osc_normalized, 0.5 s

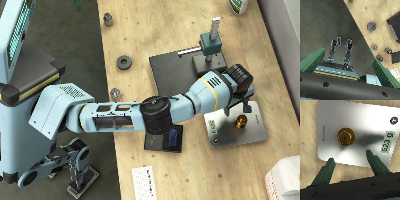R 499 -695 76, -1 -13 -99, -91 41 -5, 72. L 362 -56 398, 0 0 -100, 0 -100 0, 110. Camera -136 -826 1429, 32 28 -91, 59 -81 -4

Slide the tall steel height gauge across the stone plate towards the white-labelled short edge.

[0.111, 0.240, 0.111, 0.472, -0.284, -0.093, -0.05, 0.000, 0.000, 0.000, 0.000, 0.000, 0.000, -1.00]
